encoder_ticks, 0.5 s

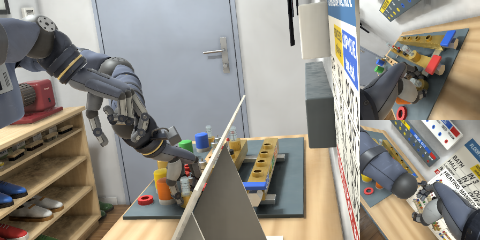R joints 97 69 -95 133 -118 67 -121, 458 -221 214, 0 1 -100, 98 20 0, 40, tips 15 19 124, 24 74 125, 7 74 125, -10 40 66, -22 39 59. L joints 71 -12 -96 62 44 -102 125, 543 -80 31, 0 0 -100, -64 -76 0, 24, tips 15 -28 124, 24 -67 125, 6 -67 125, -10 -40 62, -21 -39 56. Torso joints 755. Base. Camera 688 -990 399, -15 97 -21, 98 12 -14
3157,2838,961,3566,705,2815,669,40,15,19,124,24,74,125,7,74,125,-10,40,66,-22,39,59,2852,1917,956,2751,2551,892,3474,24,15,-28,124,24,-67,125,6,-67,125,-10,-40,62,-21,-39,56,755,0,0,2048

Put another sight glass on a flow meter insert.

3157,2837,962,3566,705,2815,670,40,15,19,124,24,75,125,7,74,124,-10,41,66,-21,39,59,2919,1955,1019,2824,2578,818,3444,9,16,-42,120,23,-59,123,6,-59,122,-9,-41,57,-21,-40,53,755,0,0,2048
